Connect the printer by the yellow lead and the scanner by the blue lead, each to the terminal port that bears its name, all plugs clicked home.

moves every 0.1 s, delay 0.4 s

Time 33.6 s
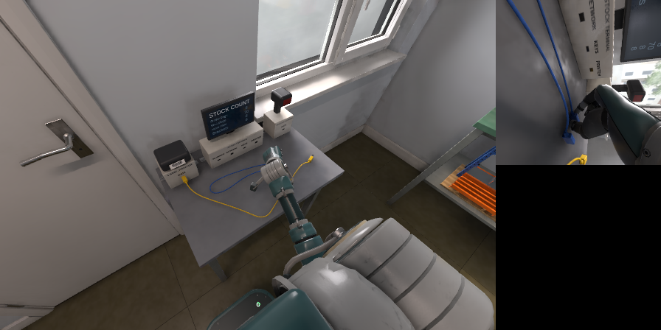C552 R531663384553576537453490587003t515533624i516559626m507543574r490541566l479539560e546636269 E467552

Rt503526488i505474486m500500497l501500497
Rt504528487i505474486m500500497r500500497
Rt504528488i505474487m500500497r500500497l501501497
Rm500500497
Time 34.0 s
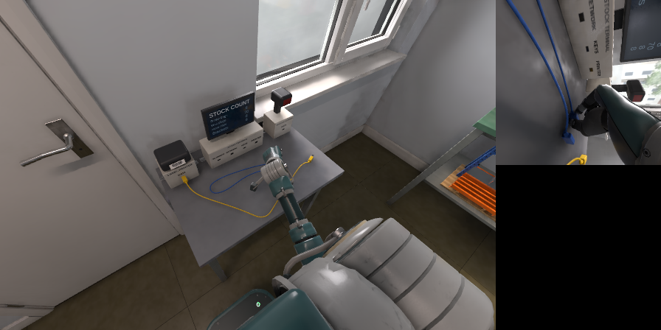C552 R531663384553576537453490587000t515535625i516555627m506543574r490541566l479539560e546636269 E467552

Rm500500497r500500497l500500498
Ri505473486m500500497r500500497l500500498
hold
R499498499m500500497r499501497l500501498
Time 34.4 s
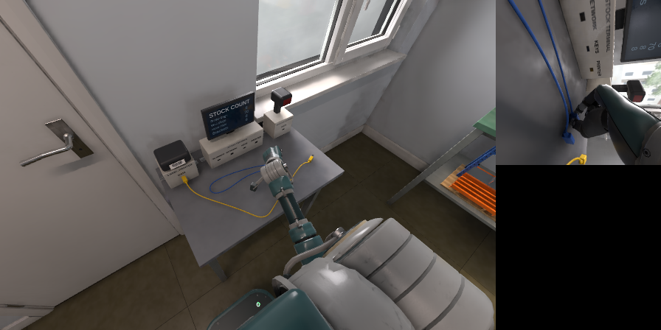C552 R531663384554576537453490588000t515536624i517554625m507543570r490540562l479540556e546636269 E467552

R499494498500499499500
R498490497499496496500
R496486496498493492500m500501498r500501499l500501499
R493484495497491488500
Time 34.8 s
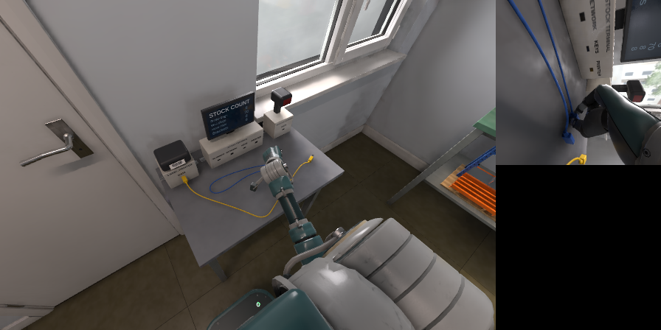C552 R531663384554576537453490587000t515537624i516554625m507543567r491540559l479540554e546636269 E467552

R490484493496489486500
R488486492496488486500t505527488m500501499r500501499l500500499
R487489491496488486500
R486491491496488486500
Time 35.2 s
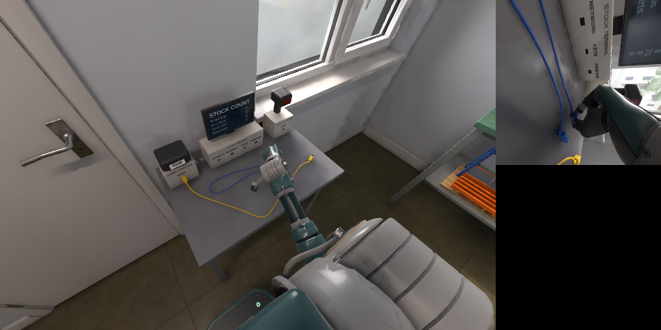C552 R530660384556573539447495585000t514537624i516554625m507544564r490541557l478541552e548635270 E467552

R484491491496489486500
R482493491496489486500t507527488
R480495491496488486500
R480496491496488486500
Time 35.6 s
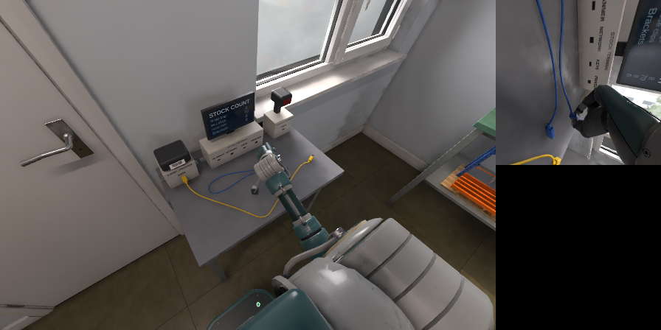C552 R526654381563563546434511575000t513537624i516554625m507545563r490542556l478542551e553633273 E467552

R479496491497488486500
R479497491497488486500
R479498491496489486500
R479499491496489486500
